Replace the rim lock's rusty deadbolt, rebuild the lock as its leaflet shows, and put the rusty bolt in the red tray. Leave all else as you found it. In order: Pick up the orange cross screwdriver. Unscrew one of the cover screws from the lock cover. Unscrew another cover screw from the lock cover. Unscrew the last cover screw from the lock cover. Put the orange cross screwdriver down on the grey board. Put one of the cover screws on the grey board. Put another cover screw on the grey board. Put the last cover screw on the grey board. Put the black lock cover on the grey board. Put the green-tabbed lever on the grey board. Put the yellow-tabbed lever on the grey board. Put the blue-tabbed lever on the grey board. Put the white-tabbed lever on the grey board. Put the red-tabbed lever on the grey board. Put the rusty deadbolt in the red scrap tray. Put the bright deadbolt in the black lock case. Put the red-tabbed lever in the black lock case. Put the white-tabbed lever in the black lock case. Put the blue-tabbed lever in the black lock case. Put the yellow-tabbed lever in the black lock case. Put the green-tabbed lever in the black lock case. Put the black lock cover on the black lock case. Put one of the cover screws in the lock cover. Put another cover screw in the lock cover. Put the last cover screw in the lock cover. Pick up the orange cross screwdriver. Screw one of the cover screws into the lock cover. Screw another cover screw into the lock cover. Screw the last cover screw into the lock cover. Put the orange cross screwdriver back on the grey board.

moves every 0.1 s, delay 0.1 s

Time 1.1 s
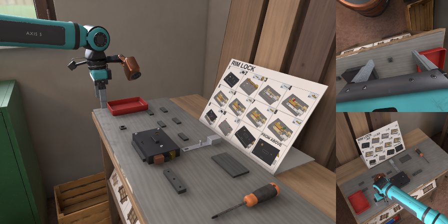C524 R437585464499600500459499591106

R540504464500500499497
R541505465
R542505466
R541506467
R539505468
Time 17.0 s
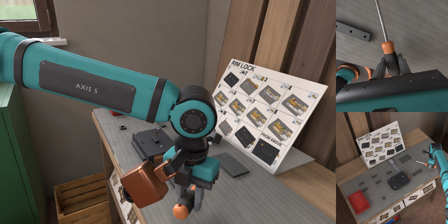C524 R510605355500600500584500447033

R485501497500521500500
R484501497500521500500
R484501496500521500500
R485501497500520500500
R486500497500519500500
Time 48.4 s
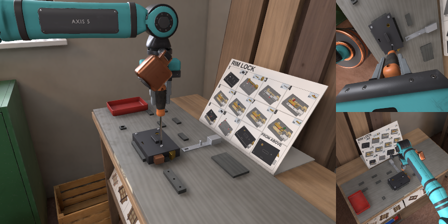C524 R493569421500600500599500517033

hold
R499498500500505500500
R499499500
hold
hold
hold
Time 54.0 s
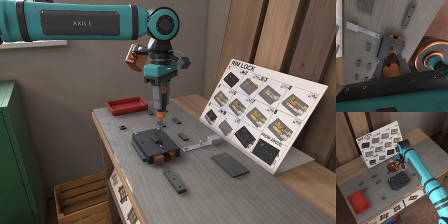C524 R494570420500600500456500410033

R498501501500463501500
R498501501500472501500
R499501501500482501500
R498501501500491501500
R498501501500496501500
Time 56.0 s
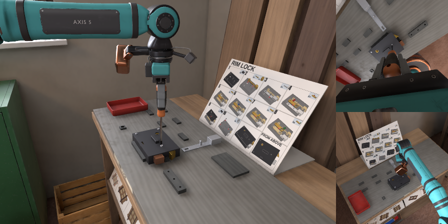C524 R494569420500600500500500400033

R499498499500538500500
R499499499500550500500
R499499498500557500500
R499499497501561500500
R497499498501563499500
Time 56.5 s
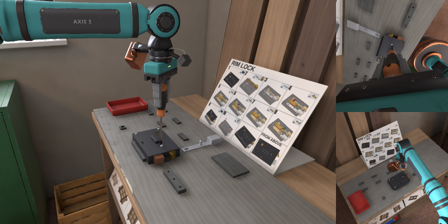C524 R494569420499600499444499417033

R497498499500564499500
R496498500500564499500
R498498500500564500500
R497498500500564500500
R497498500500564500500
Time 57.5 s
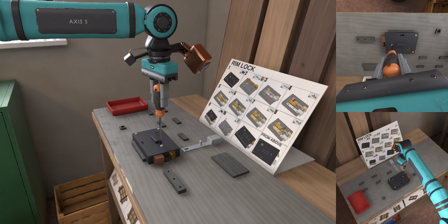C524 R493569420500600501445499583033

R498498501500564500500
R499498501500563500500
R499499501500563500500
R500499502499564500500
R500499502499564500500
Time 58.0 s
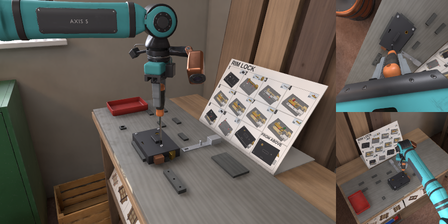C524 R493569420500600501539499592033

R500498501500563500500
R500498501500558500500
R500498501500551500500
R502499500500538501500
R502500500500525501500
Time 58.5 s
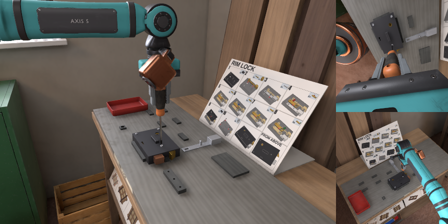C524 R493569421501600500597499525033

R500502500500513500500
R499503500500506500500
R498504500
R499504501500500500500
R499503501500496500500
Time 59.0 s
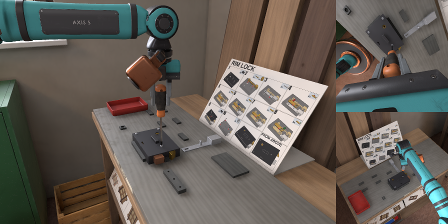C524 R494570421500600500600500501033

R498501500501491500500
R499500500501481501500
R499500500501471501500
R497500501500462500500
R497501500501456500500
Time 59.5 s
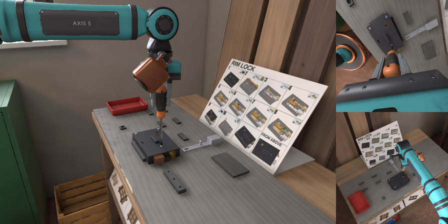C524 R494570421500600500598500521033

R497501500501453500500
R498501499501452501500
R496501499501452500500
R496501499501452500500
R496501499501452500500
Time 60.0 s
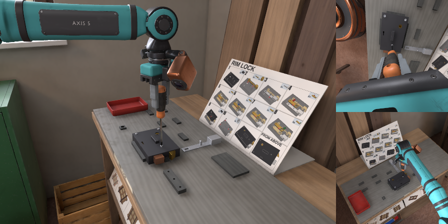C524 R493570421500600500562500579033

R497501500500451501500
R497501499500451501500
R498500498501451501500
R498500498501452501500
R500500498501452502500
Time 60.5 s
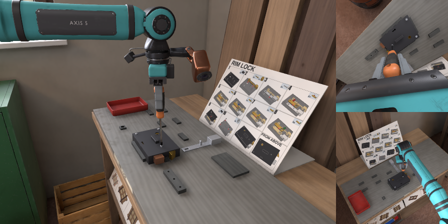C524 R492570420501600499493501600033

R499500499500452501500
R499500500500451501500
R500500498501451501500
R500501498501451501500
R500501498501452501500
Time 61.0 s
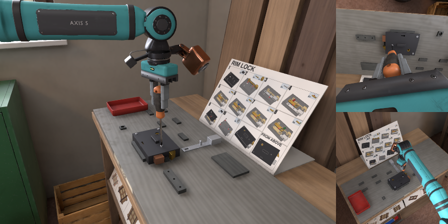C524 R493570420501600499427501569033

R500501500500452501500
R500501500500452501500
R500500501500451501500
R500500500501451501500
R500500502500451501500
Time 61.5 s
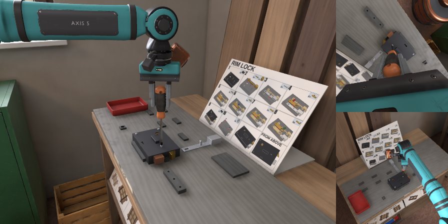C524 R493570419500600500400500502033

R500500501500452501500
R500500501500452501500
R500500500501452501500
R500500500501451501500
R499500501500451501500
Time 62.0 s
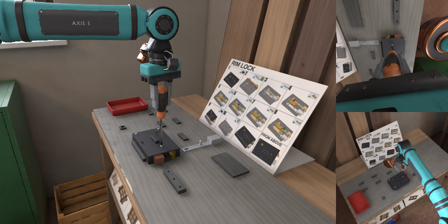C524 R494570420501600500424500435033

R499500501500452501500
R499500501500456501500
R499500501500461501500
R499501501500471501500
R499501502499480501500
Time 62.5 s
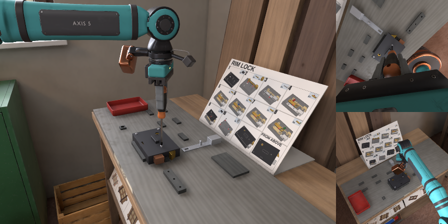C524 R494570420500600500484500401033

hold
hold
hold
R498501499501499500500
hold
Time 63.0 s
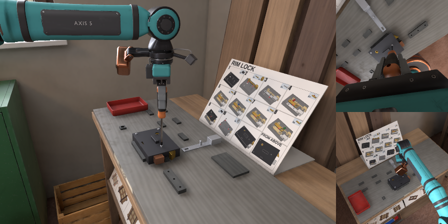C524 R494570420500600499501499400033

R498501499
hold
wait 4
R499498499
R499496499
R499494499
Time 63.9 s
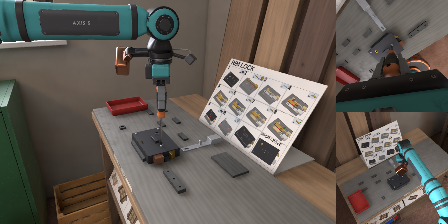C524 R494570420500600500502500400033

R498493501499501500500
R498494501499506500500
R498497501500512500500
R498498500500525500500
R498499500500537500500
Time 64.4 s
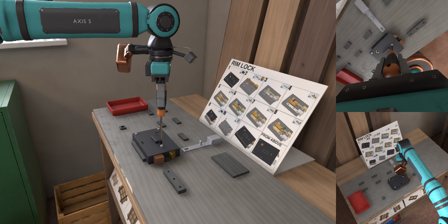C524 R494569420500600500492500400033

R498499500500550500500
R498499498501557500500
R498499497501562500500
R497498499500563499500
R497498499500564499500
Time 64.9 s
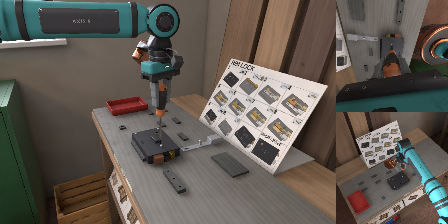C524 R494569420499600500422499437033

R497498500500564499500
R498498499500564500500
R498498500500563500500
R498498500500563500500
R496498500500564499500
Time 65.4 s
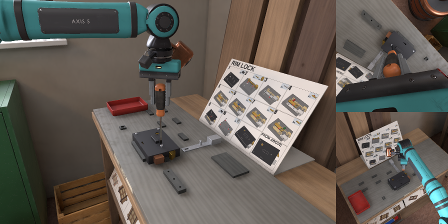C524 R493569420499600500404499529033

R496498500500564499500
R496498502499564499500
R498499503499564500500
R498499502500564500500
R499499501500564500500
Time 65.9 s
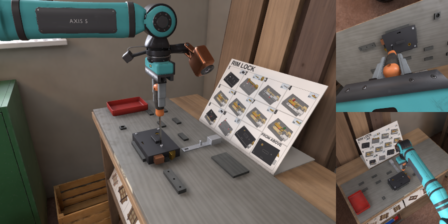C524 R492569420500600500472500596033

R499498500500563500500
R500499502499563500500
R500499503499564500500
R500498502500564500500
R500498501500563500500
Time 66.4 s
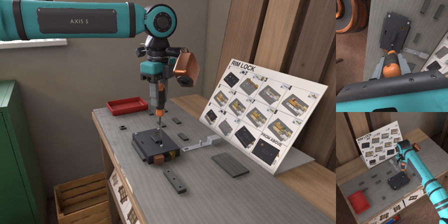C524 R493569421501600500564500577033

R500498501500558500500
R501499500500551501500
R501499500500538501500
R501500500500525501500
R499502500500513500500
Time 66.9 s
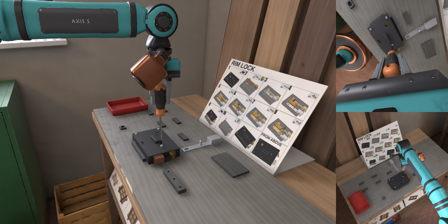C524 R493569421500600500600500509033

R498504500
R498504500
R499503500
R499503500500496501500
R499502500500491501500
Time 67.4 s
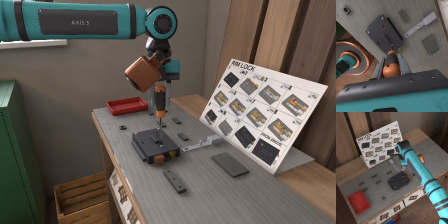C524 R493570421501600500600499502033

R498501500500481501500
R498501500500472501500
R497501500500462501500
R497501499500456501500
R497501499500453501500
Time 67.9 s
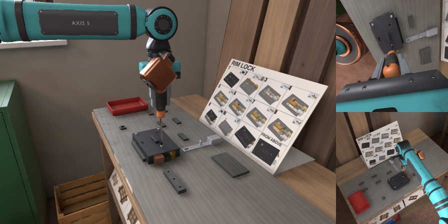C524 R493570421501600500592499538033

R497500499500452501500
R497500499500452501500
R498500499500451501500
R498500499500451501500
R498501497501451501500
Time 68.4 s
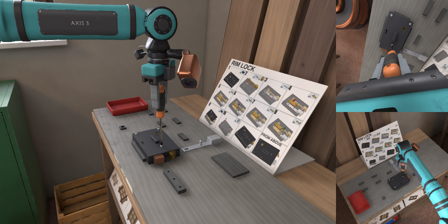C524 R493570421500600500543500590033

R497501497501452500500
R498501497501452500500
R498501499500452500500
R500501499500451501500
R500501499500451501500
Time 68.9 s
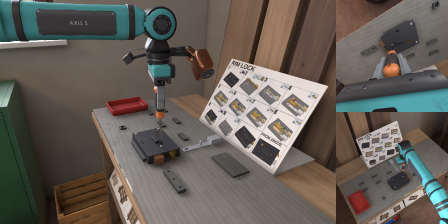C524 R493570420501600500471500596033

R500501500500451501500
R498500500500451500500
R499500499501451500500
R500501499501452501500
R500501499501452501500
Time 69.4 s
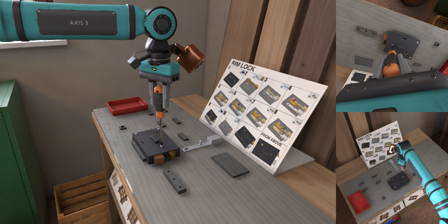C524 R493570420501600500414501551033

R500500501500452501500
R500500500501451501500
R500500500501451501500
R499500500501451501500
R499500502500452501500
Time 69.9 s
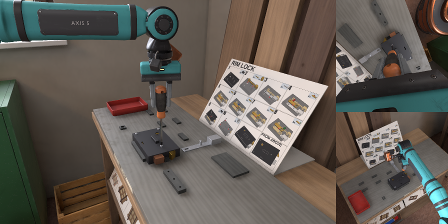C524 R494570419501600500402500480033

R499500502500452501500
R500500502500452502500
R500500501501451502500
R500500501501451502500
R498500503500452501500
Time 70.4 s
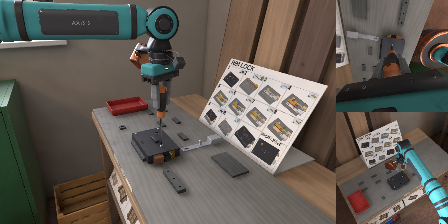C524 R494570420501600500441500419033

R498500503500456501500
R498500502500461501500
R500500500501471502500
R498500500501480501500
hold
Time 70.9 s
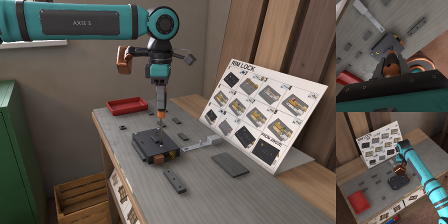C524 R494570420500600500495500400033

R497500500500495500500
hold
hold
hold
hold
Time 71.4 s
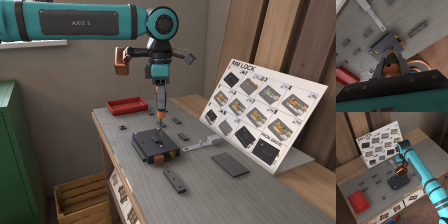C524 R494570420501600500502500400033

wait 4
R498498501
R498496501
R498494501
R498493501500501501500
R499494499501506501500
R501497500500513501500
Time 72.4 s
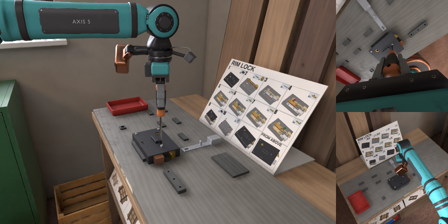C524 R494569421500600500501500400033

R500498499500525500500
R500499499500537500500
R498498498500549499500
R497498498500557499500
R499498498500562500500
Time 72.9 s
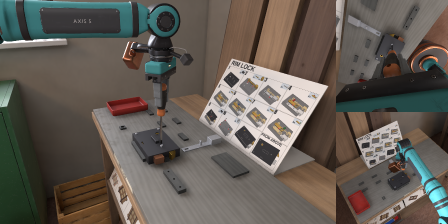C524 R494568420500600500452500412033

R499498498500563500500
R499499497501564500500
R496499499500564499500
R496498500500564499500
R496498501500563499500
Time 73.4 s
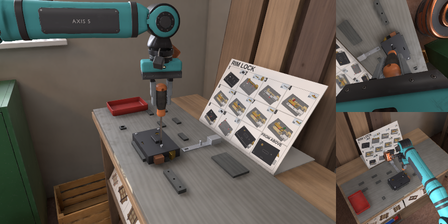C524 R494568419499600500400499491033

R498498501500563500500
R498499501500564500500
R498499501500564500500
R497499502499564500500
R497498502499564500500
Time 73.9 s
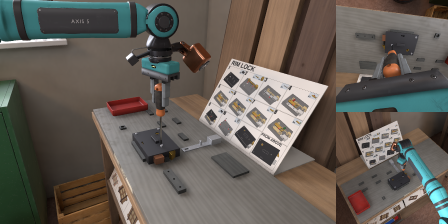C524 R493569420499600501437499578033

R498498502499564500500
R498498500500564500500
R499498501500564500500
R499498502499563500500
R500499503499563500500
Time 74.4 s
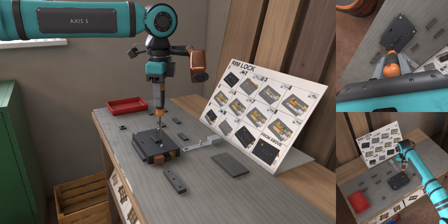C524 R493568420500600501530499595033

R500499502499563500500
R500499501500563500500
R500498501500558500500
R501498500500551501500
R501499500500538501500
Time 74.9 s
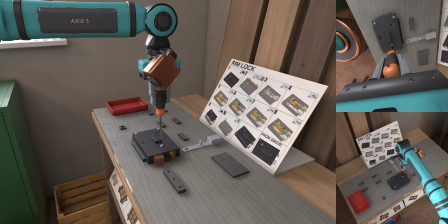C524 R493568421501600500595499532033

R500500499500526501500
R499502499500513500500
R498503499
R499504500
R499503500
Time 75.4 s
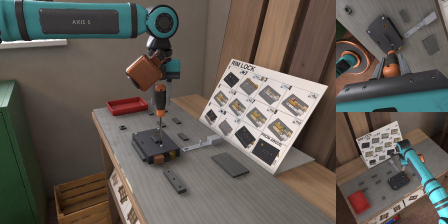C524 R493569421500600500600500502033

R498502501500497500500
R499500501500491501500
R498500501500481501500
R498500499501472501500
R497500499501463500500
